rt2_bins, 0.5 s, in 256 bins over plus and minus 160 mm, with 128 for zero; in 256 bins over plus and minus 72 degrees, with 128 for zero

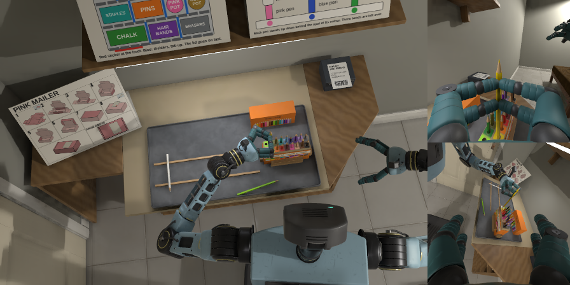R 356 -181 318, 15 88 -45, 87 10 49, 112, tips 19 -66 131, 19 66 131, -19 66 131, -19 -66 131. L 469 100 244, 56 -83 0, -83 -56 0, 0, tips 19 7 107, 19 -7 108, -19 -7 108, -19 7 108. Base. Camera -169 115 1729, 38 12 -92, 6 -99 -10

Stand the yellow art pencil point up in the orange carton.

0 128 128 128 128 128 128 0 128 128 128 128 128 128 128 128 128 128 128 128 130 123 122 128 128 128 255 128 128 128 128 128 128 128 128 128 128 128 128 128 128 128
